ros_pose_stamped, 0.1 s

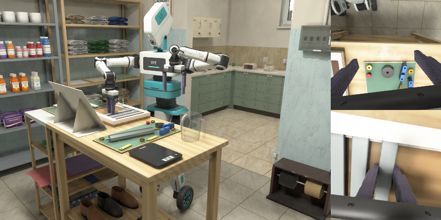R 494 -103 38, 0 0 -100, -19 -98 0, 32. L 316 288 215, 0 0 -100, 0 100 0, 128. Base. Camera 1796 1250 572, -79 -55 -26, -57 82 1
right_pose: {position: {x: 0.4942, y: -0.1035, z: 0.0381}, orientation: {x: 0.996, y: -0.093, z: -0.002, w: 0.000}}
right_gripper: {position: 0.0320}
left_pose: {position: {x: 0.3159, y: 0.2880, z: 0.2152}, orientation: {x: 0.000, y: 1.000, z: 0.001, w: 0.000}}
left_gripper: {position: 0.1280}
base: {forward: 0.0000, left: 0.0000, turn_left: 0.000}

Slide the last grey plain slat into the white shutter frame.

right_pose: {position: {x: 0.4982, y: -0.0827, z: 0.0381}, orientation: {x: 0.996, y: -0.094, z: 0.002, w: -0.002}}
right_gripper: {position: 0.0221}
left_pose: {position: {x: 0.3158, y: 0.2879, z: 0.2152}, orientation: {x: 0.000, y: 1.000, z: 0.000, w: 0.000}}
